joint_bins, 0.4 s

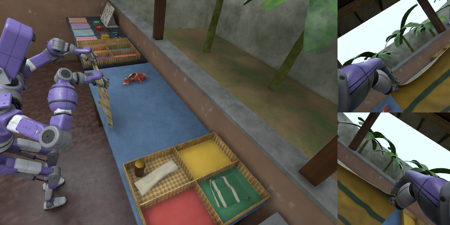R joints 119 54 -53 126 52 -82 55, 544 -151 404, 51 9 -85, 84 15 52, 0, tips 15 39 123, 21 54 125, 4 54 124, -13 50 121. L joints 117 50 -50 125 49 -85 55, 547 131 404, 51 -10 -85, -84 15 -52, 0, tips 15 -39 125, 24 -50 126, 4 -50 126, -13 -47 121. Torso joints 373. Base. Camera 406 -1084 1025, 41 63 -66, 89 -45 11

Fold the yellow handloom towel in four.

118 129 124 125 122 136 127 0 128 128 128 128 128 128 128 128 128 128 128 128 122 130 121 123 126 136 126 1 128 128 128 128 128 128 128 128 128 128 128 128 128 128 128 128
